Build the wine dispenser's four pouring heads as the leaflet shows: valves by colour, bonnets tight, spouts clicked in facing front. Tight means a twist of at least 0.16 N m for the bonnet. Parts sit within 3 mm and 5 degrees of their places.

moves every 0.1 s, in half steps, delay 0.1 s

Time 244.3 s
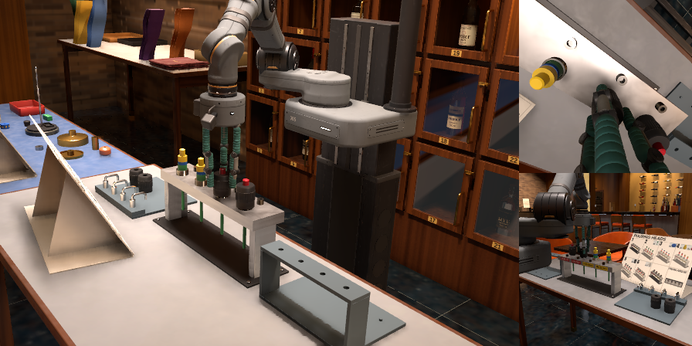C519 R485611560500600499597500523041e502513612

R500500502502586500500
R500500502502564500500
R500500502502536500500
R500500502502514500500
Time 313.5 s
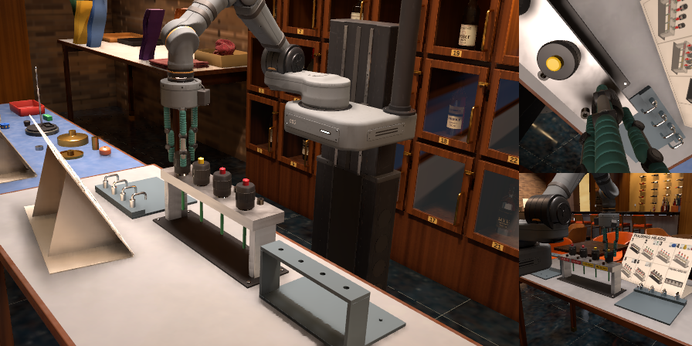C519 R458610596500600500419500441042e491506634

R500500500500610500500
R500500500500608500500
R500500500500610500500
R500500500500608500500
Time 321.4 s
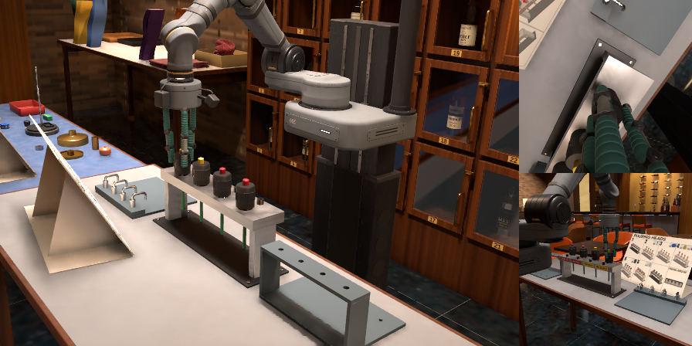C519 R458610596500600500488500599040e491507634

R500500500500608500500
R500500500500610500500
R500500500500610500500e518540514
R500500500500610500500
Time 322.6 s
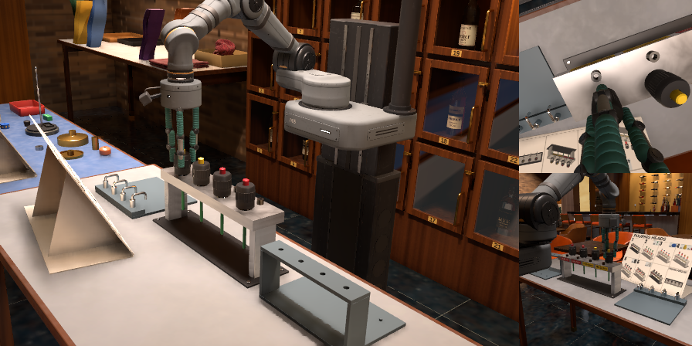C519 R458610596500600500582500443041e494515637

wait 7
R500502500
hold
hold
hold
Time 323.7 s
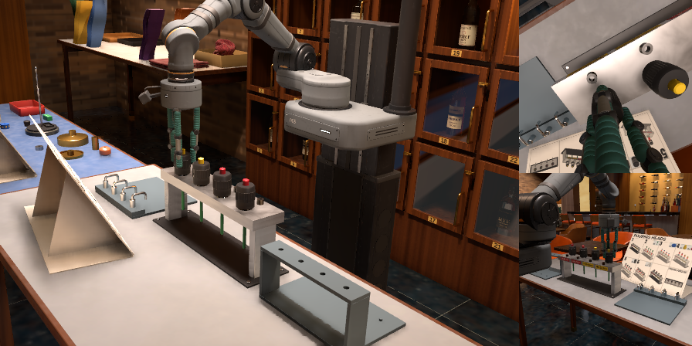C519 R458610596500600500579500439040e495515637

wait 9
R500500500500502500514
R500498500500502500512
hold
R500494500
R500486500500492500500
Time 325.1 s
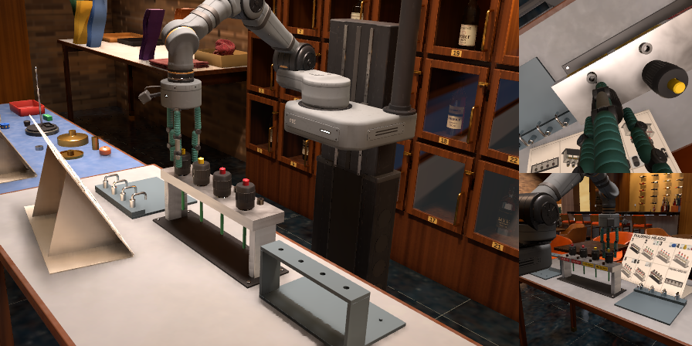C519 R458610596500600500579500438053e495515637

R500478500500480500500
R500462500500466500500
R499450502500454500484
R493452506502446500500
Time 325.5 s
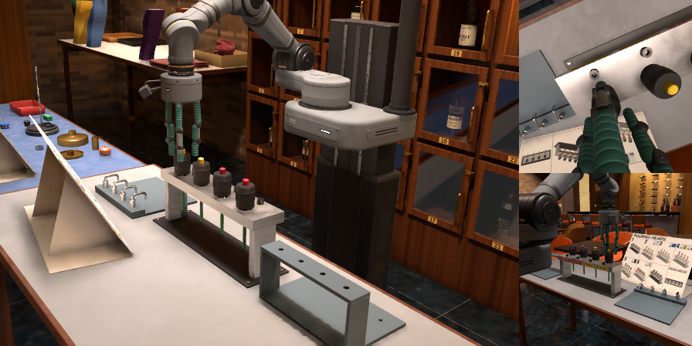C519 R458605596500600499587500450052e495512638

R484462510502442500500
R476480512500440500500
R471492517500438500500
R469498518502438500500
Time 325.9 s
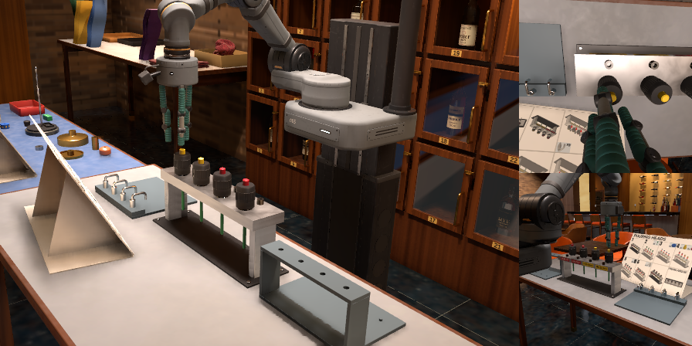C519 R454596598500600500600500498036e493507640

R469500518500438500500e483510504
R469502518500436500500e484508508
R468502520500436500500
R468504518500438500500
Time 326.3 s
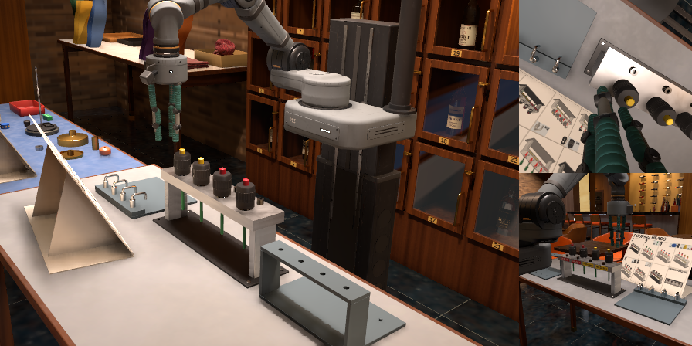C519 R448596602500600500590500544036e489508641

R466506519500438502500
R470510520500436502500
R472514519500436500500
R475516515500438500500
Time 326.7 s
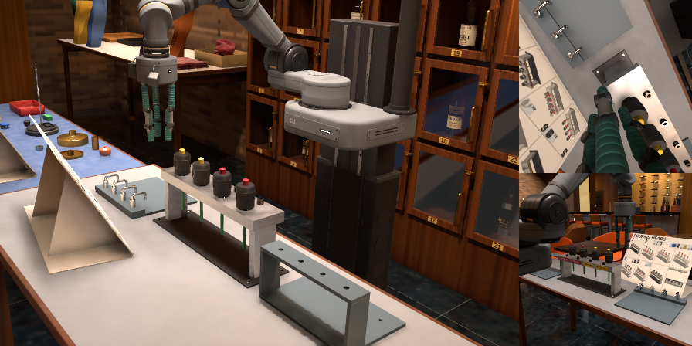C519 R441598606500600500559500581036e484509642

R474518513500438500500
R477520514500438500500
R477524514500436500500e484518504
R477528514500436502500
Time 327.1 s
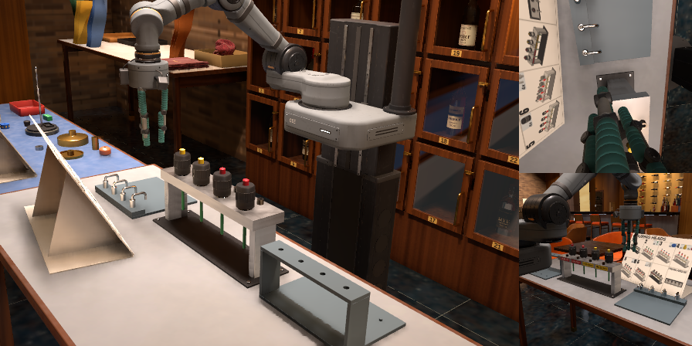C519 R435602609501600500515500599036e480512642

R476528512500438502500
R478528512500438500500
R478528512500438500500
R479528514500438500500
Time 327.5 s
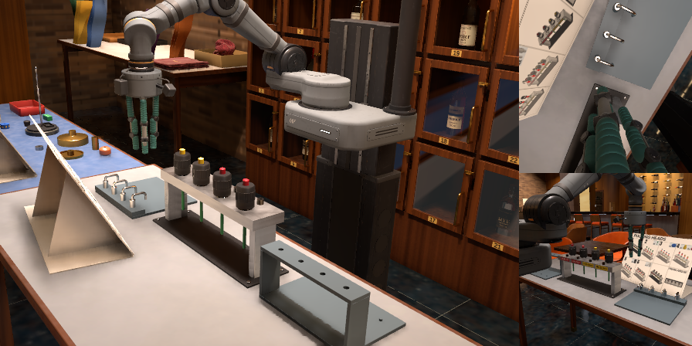C519 R431608612500600500473500596036e477514642

R478526512498438500500
R480528509498436500500
R484530508500438502500
R485540508500438502500e485528500
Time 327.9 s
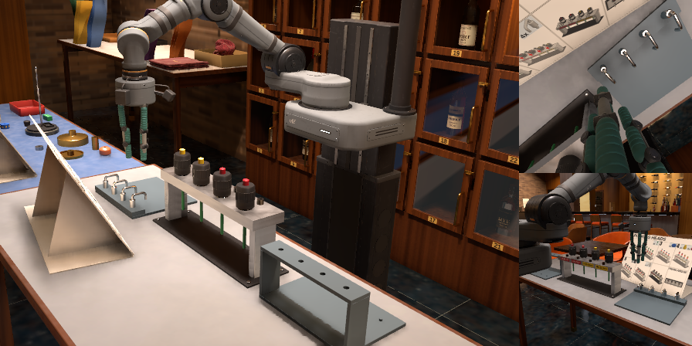C519 R426614614500600500432501573036e473518642

R487550507500440500500
R489558507500440500500
R495562503500438500500
R500560500500440502500
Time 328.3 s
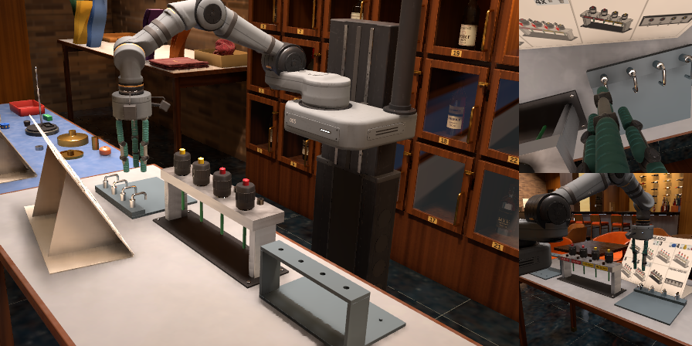C519 R423626616501600500404501529036e468526641

R502554500499444502500
R502542500498456500500
R500530500500470500500
R498524499500484500500
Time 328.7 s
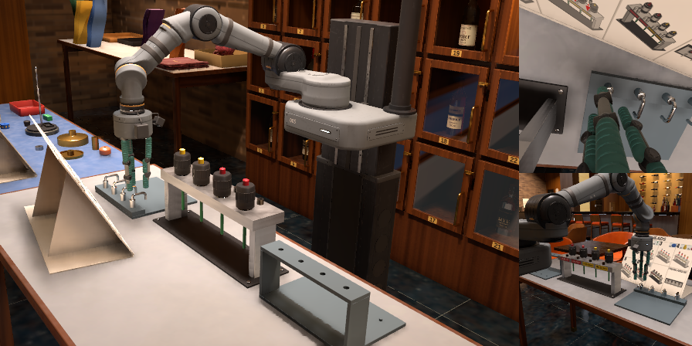C519 R423637616500600500400500491036e466531640

R498522499
R500522500
R500522498
R498524500e500522502
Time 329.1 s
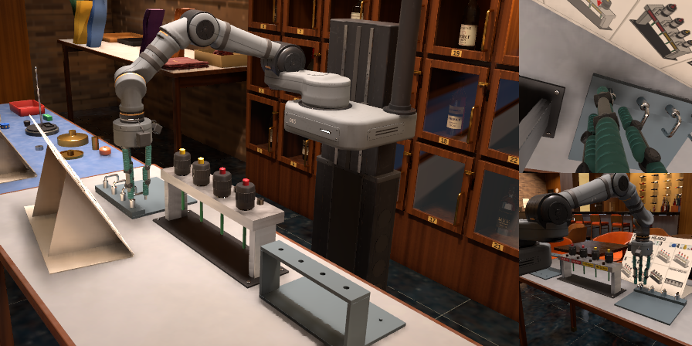C519 R423642616500600500401500486036e465533639

R499524502
R500520502
R500516498
R502512500
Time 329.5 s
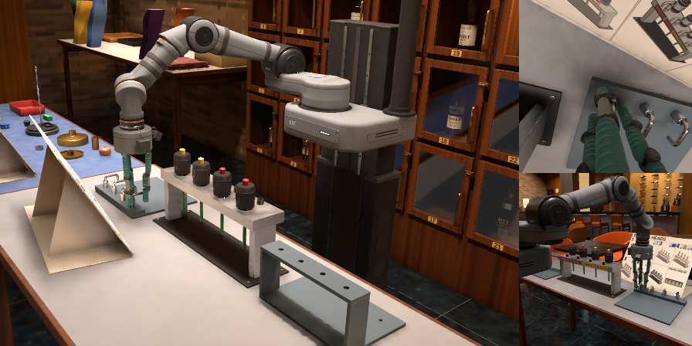C519 R423647616500600500401500487036e464538639

R500504500
hold
hold
R500502500500504500494
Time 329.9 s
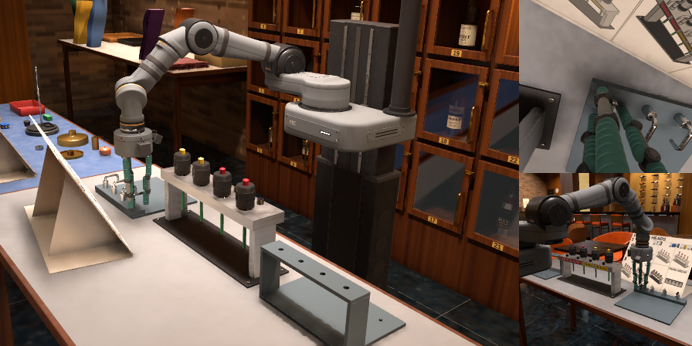C519 R423648616500600500401500487036e464539639

R500502498500508500490
R500504498500508500500
R500504500
R500502502500502500500
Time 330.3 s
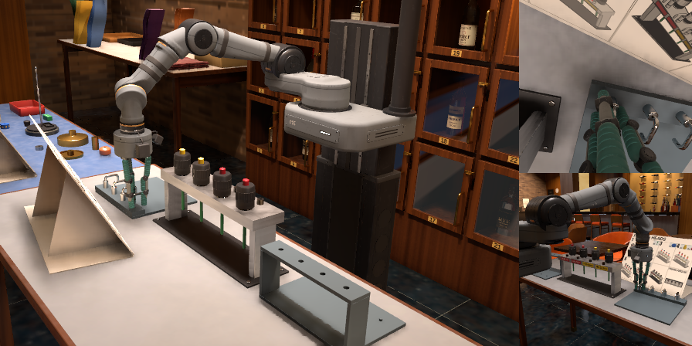C519 R423649616500600500400500491026e464539639

hold
R500500500
hold
R498500500500500500497
R498500500
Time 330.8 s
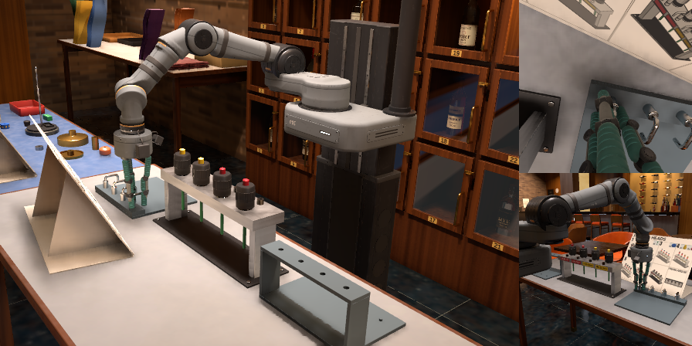C519 R423649616500600500400500492026e464539639

R498500499
hold
hold
R500500500500500500492
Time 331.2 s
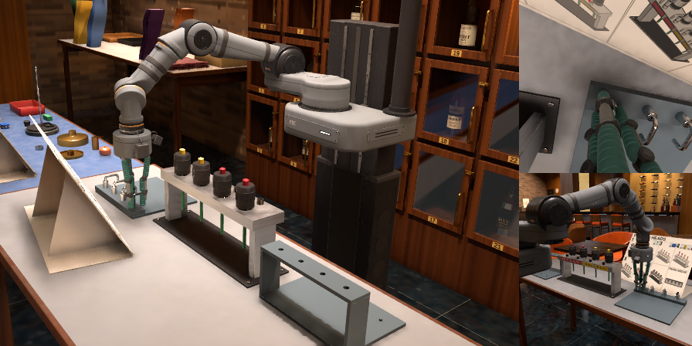C519 R423649616500600500400500492023e463539639

hold
hold
R502500500
hold
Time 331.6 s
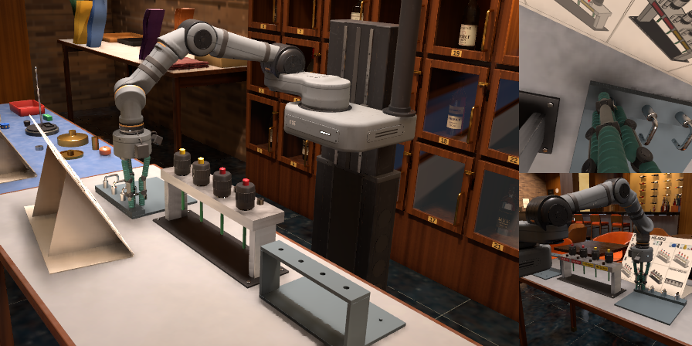C519 R422649616500600500400500492019e463539639

R502500500500500500506
hold
hold
hold
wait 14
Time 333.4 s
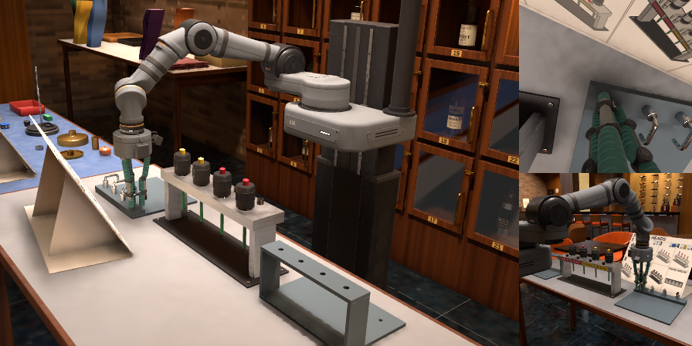C519 R423649616500600500400500492019e464539639

hold
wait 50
R500494500
R500488500
R500480500
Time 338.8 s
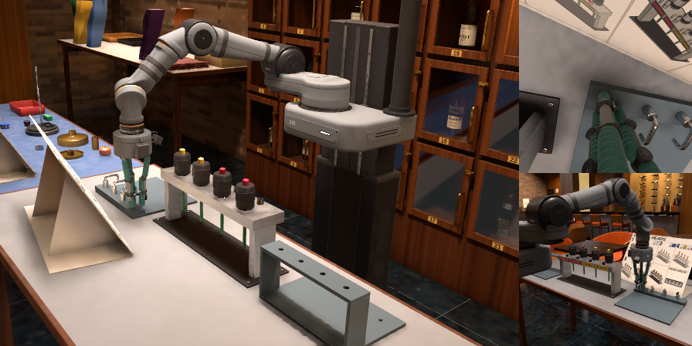C519 R423649616500600500400500492019e464539639

R500478500
R500480498
R498480499
R498474500
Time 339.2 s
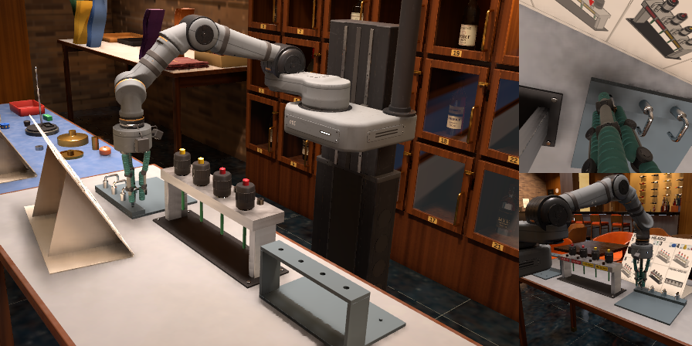C519 R423644615500600500400500492019e465535639

R500470502
R500472502
R500478500
R500488500
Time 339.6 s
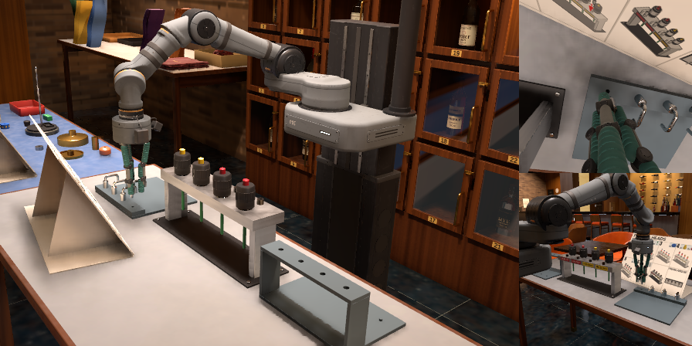C519 R423638616500600500400500492019e465532640

hold
R500500500
hold
R500498500
R502490501
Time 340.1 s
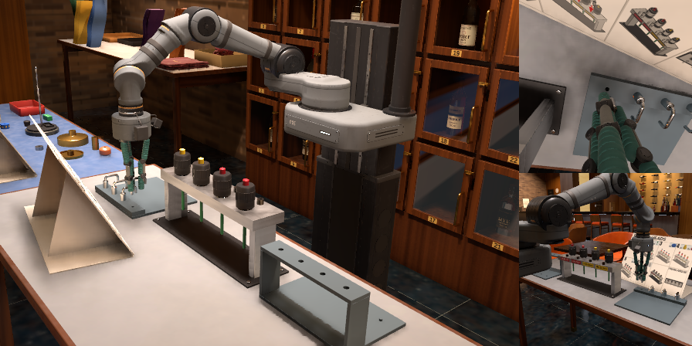C519 R423637616500600500400500492019e466531640

R504476501
R509458502
R513442503
R520430505
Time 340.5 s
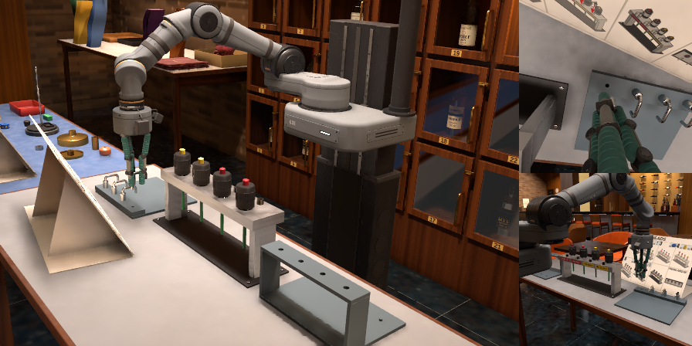C519 R424632616500600500400500492019e468527641

R528424505
R543428506
R557438506
R569446505
